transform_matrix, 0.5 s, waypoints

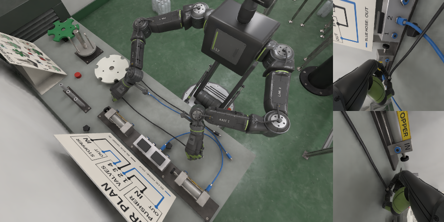R 595 -363 0, 3 -54 -84, 100 5 0, 6, tips 17 31 106, 18 61 108, 6 43 74, -10 41 66, -21 39 60. L 575 218 67, -1 65 -76, -100 -1 0, 3, tips 18 -34 106, 19 -58 108, 6 -45 62, -10 -43 55, -22 -42 50. Base. Camera 749 201 885, -28 -28 -92, -66 75 -3
right matrix: -0.037 0.999 0.025 0.595 0.838 0.045 -0.544 -0.363 -0.545 0.001 -0.838 0.000; gripper: 0.006; thumb: 0.017 0.031 0.106; index: 0.018 0.061 0.108; middle: 0.006 0.043 0.074; ring: -0.010 0.041 0.066; little: -0.021 0.039 0.060
left matrix: 0.003 -1.000 -0.006 0.575 -0.763 -0.006 0.646 0.218 -0.646 0.003 -0.763 0.067; gripper: 0.003; thumb: 0.018 -0.034 0.106; index: 0.019 -0.058 0.108; middle: 0.006 -0.045 0.062; ring: -0.010 -0.043 0.055; little: -0.022 -0.042 0.050
base: 0.000 0.000 0.000

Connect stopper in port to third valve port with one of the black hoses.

right matrix: -0.039 0.999 0.022 0.595 0.837 0.045 -0.545 -0.364 -0.545 -0.003 -0.838 -0.002; gripper: 0.000; thumb: 0.020 0.053 0.094; index: 0.022 0.041 0.095; middle: 0.006 0.043 0.070; ring: -0.010 0.041 0.062; little: -0.020 0.039 0.056
left gripper: 0.000; thumb: 0.019 -0.045 0.100; index: 0.020 -0.049 0.103; ring: -0.010 -0.044 0.055; little: -0.021 -0.042 0.050
